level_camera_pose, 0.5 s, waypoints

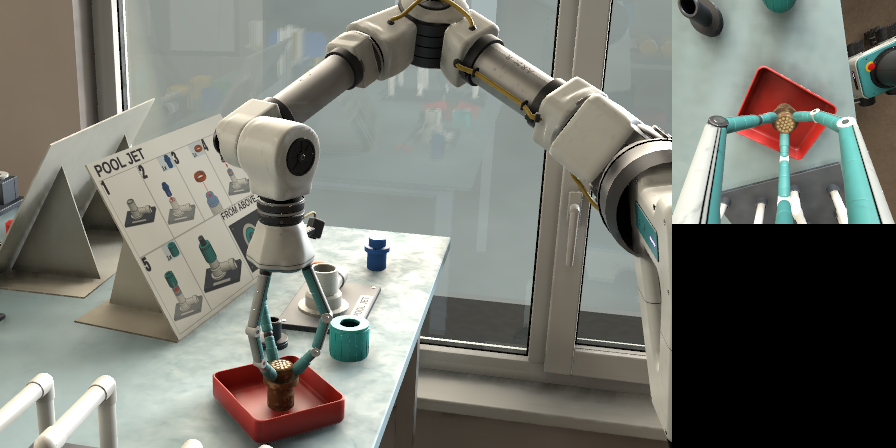R -63 575 1142, 0 100 0, 48 0 -88, 26, tips 0 -18 198, 17 11 199, -17 11 199. Base. Camera 638, 1 31 95, 100 -2 0
R484644536500600500548500412026t500500500i500500500m500500500 B500500500

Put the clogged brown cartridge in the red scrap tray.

R484645535500600500548500412014i501500500m500501500
